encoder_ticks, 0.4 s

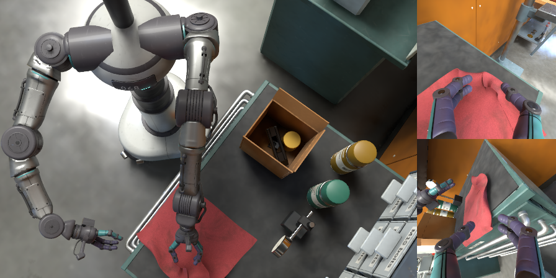R joints 81 34 84 51 -16 -48 59, 504 -110 47, 36 85 -38, 37 -50 -78, 30, tips 0 -21 96, 8 20 97, -8 20 97. L joints 119 -9 7 61 -15 -4 107, 571 71 101, 79 -16 -58, -16 -99 6, 37, tips 0 25 96, 8 -24 97, -8 -24 96. Torso joints 323. Camera 496 141 1257, -19 2 -98, 13 99 0
2966,2432,2999,2627,1864,1502,2717,30,0,-21,96,8,20,97,-8,20,97,3408,1943,2132,2739,1879,1999,3271,37,0,25,96,8,-24,97,-8,-24,96,323

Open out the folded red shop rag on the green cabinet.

2966,2430,2999,2624,1864,1501,2717,29,0,-20,96,8,20,97,-8,20,97,3558,1953,2141,2926,1893,2038,3272,40,0,26,96,8,-25,97,-8,-25,96,323
